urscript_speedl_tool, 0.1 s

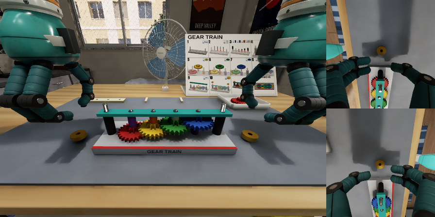R 190 101 184, 0 100 0, 0 0 -100, 39, tips 0 -29 129, 12 28 130, -12 28 130. L -171 98 186, 0 100 0, 1 0 100, 39, tips 0 29 129, 12 -28 130, -12 -28 131. Base. Head 0 26. Camera 171, 0 44 90, 100 0 0

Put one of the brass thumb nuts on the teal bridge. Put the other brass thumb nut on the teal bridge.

speedl(in_tool([0.000, 0.000, 0.000, 0.00, 0.00, 0.00]), a=5) # right
rq_move(175) # right
set_thumb([0.000, 0.000, 0.000]) # right
set_index([0.000, 0.000, 0.000]) # right
set_middle([0.000, 0.000, 0.000]) # right
speedl(in_tool([0.023, -0.004, 0.007, 0.00, 0.00, 0.00]), a=5) # left
rq_move(176) # left
set_thumb([0.000, 0.000, 0.000]) # left
set_index([0.000, 0.000, 0.000]) # left
set_middle([0.000, 0.000, 0.000]) # left
set_base([0.000, 0.000, 0.00])
set_head([0.00, 0.00])
